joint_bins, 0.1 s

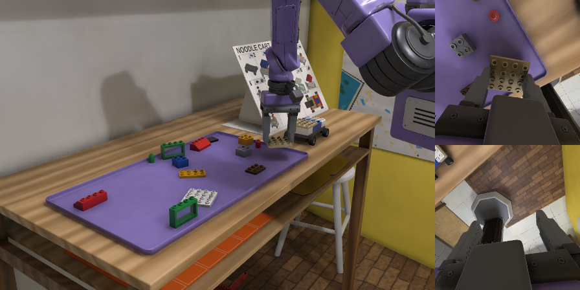R joints 161 56 43 116 -16 -112 82, 401 -256 303, 0 0 -100, 0 -100 0, 94. L joints 141 15 19 114 -29 -44 28, 452 187 62, 0 0 -100, -40 -92 0, 57. Torso joints 705. Camera -408 861 424, 82 -47 -34, -49 -87 0

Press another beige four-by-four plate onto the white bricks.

128 127 128 128 128 128 128 255 120 121 140 113 133 117 120 126 128
